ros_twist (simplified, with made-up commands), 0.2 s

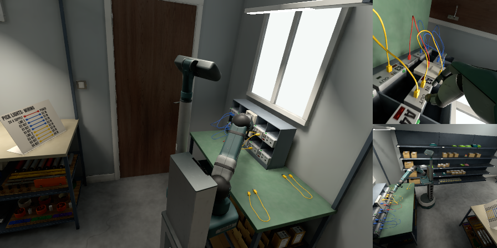R 708 447 268, 89 -6 -46, 7 100 2, 13, tips 15 27 124, 15 67 125, 6 43 72. Base. Camera -455 -565 918, 44 80 -41, 89 -44 10

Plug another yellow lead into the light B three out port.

twist: {linear: {x: -0.022, y: -0.018, z: 0.010}, angular: {x: 0.00, y: 0.00, z: 0.00}}
gripper: {position: 0.020}
thumb: {thumb_x: 0.002, thumb_y: -0.021, thumb_z: 0.000}
index: {index_x: 0.000, index_y: 0.026, index_z: 0.000}
middle: {middle_x: 0.000, middle_y: -0.001, middle_z: 0.006}
cmd_vel: {linear: {x: 0.000, y: 0.000}, angular: {z: 0.00}}
